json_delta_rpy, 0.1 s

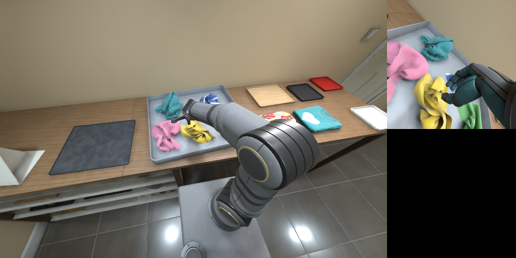R 463 91 168, 2 -1 -100, 100 -9 3, 16, tips 13 26 104, 18 53 105, 4 55 105. Base. Head -10 52. Camera 13 146 679, 61 -11 -79, -17 -98 0

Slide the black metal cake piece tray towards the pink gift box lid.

{"arm": {"position": {"x": -1.0, "y": 7.2, "z": 0.0}, "rotation": {"roll": 0.3, "pitch": -0.1, "yaw": 0.6}, "grip": 0.18, "thumb": {"thumb_x": -0.1, "thumb_y": 1.3, "thumb_z": 0.0}, "index": {"index_x": 0.0, "index_y": -0.7, "index_z": -1.0}, "middle": {"middle_x": 0.0, "middle_y": 1.2, "middle_z": 0.0}}}
